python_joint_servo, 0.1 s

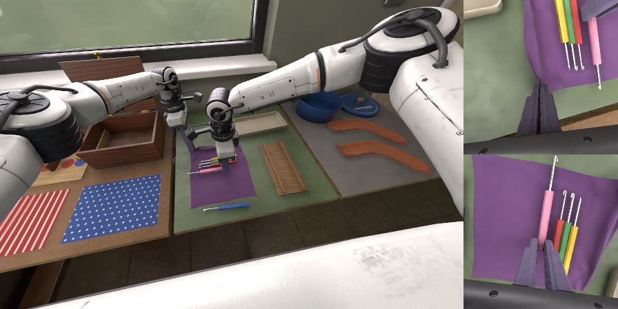R joints 101 13 -118 91 -79 64 -20, 456 -42 23, 0 0 -100, 100 3 0, 12. L joints 89 3 -112 36 -61 84 -62, 567 76 24, -21 -10 -97, -98 3 21, 2. Torso joints 303. Base. Head -10 52. Camera 144 -13 495, 61 -11 -79, -17 -98 0
right.servo_j([1.765, 0.233, -2.066, 1.583, -1.371, 1.124, -0.341])
right.gripper.move(0.012)
left.servo_j([1.545, 0.045, -1.956, 0.620, -1.069, 1.459, -1.078])
left.gripper.move(0.002)
torso.move(0.303)
base.move(0.000, 0.000, 0.000)
head.move(-0.176, 0.908)

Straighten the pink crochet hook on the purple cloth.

right.servo_j([1.787, 0.255, -2.052, 1.594, -1.355, 1.146, -0.357])
right.gripper.move(0.008)
left.servo_j([1.545, 0.044, -1.956, 0.618, -1.069, 1.460, -1.078])
left.gripper.move(0.000)
head.move(-0.177, 0.907)
